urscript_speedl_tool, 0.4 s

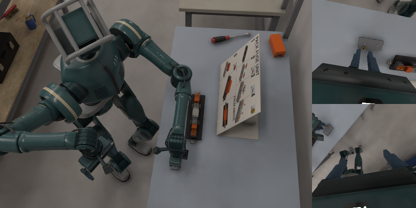R -276 1059 385, 0 100 0, -62 0 -78, 110. L -10 1326 487, 0 100 1, 22 -1 98, 22. Base. Camera 1392, -7 86 51, 100 8 0

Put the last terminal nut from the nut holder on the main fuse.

speedl(in_tool([0.000, 0.000, 0.000, 0.00, 0.00, 0.00]), a=5) # right
rq_move(0) # right
speedl(in_tool([0.000, -0.003, 0.013, 0.00, 0.00, -0.15]), a=5) # left
rq_move(205) # left
set_base([0.000, 0.000, 0.000])
